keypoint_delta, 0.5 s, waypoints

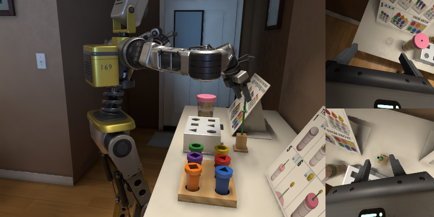R 335 236 1011, 48 86 19, 37 0 -93, 50. L 95 138 1558, 64 77 -4, -7 0 -100, 110. Base. Camera 1274, 0 27 96, 100 -1 0

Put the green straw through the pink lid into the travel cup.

R511528505501500500501500500 L501500500 B500500500
